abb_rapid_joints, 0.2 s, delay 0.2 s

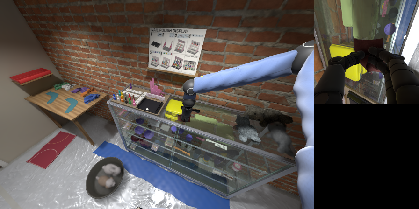R joints 106 37 -124 118 -67 -23 11, 750 -247 1125, 37 -16 -91, -84 37 -40, 8, tips 0 -17 176, 15 15 177, -15 14 177. Torso joints 946. Base. Head 0 40. Camera 142 -7 1771, 76 0 -65, 0 -100 0
MoveAbsJ [105.8,37.3,-124.2,117.7,-67.5,-23.4,11.5], vmax, fine, tool0;
g_MoveTo 8.3;
Set_thumb [0.0,-16.7,176.3];
Set_index [15.2,14.7,177.3];
Set_middle [-15.2,13.7,177.3];
Set_torso [945.9];
Set_base [0.0,0.0,0.0];
Set_head [0.0,40.2];

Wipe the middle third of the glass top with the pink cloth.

MoveAbsJ [105.8,38.2,-124.4,118.1,-67.3,-23.8,11.0], vmax, fine, tool0;
g_MoveTo 13.9;
Set_thumb [0.0,-17.3,176.6];
Set_index [15.2,18.0,179.6];
Set_middle [-15.2,21.5,180.4];
Set_base [0.1,-0.1,0.0];
Set_head [0.1,40.1];
